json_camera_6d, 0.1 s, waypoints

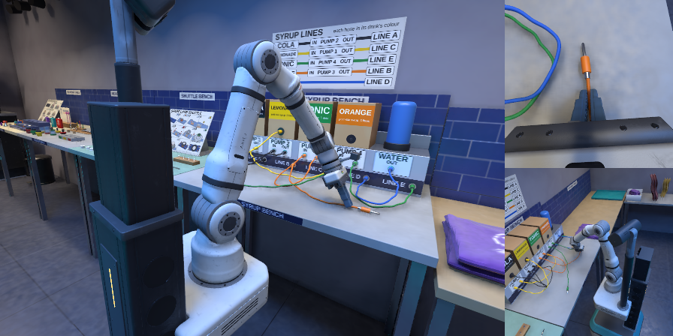R 328 120 844, 39 92 -3, -55 21 -81, 5. Base. Camera 348, 4 -96 -27
{"arm": {"position": [0.328, 0.120, 0.844], "rotation": [0.739, -0.335, -0.585, -0.548, 0.207, -0.811], "gripper": 0.005}, "base": [0.000, 0.000, 0.000]}

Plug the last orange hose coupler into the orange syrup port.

{"arm": {"position": [0.325, 0.121, 0.842], "rotation": [0.739, -0.333, -0.586, -0.550, 0.204, -0.810], "gripper": 0.024}, "base": [0.000, 0.000, 0.000]}
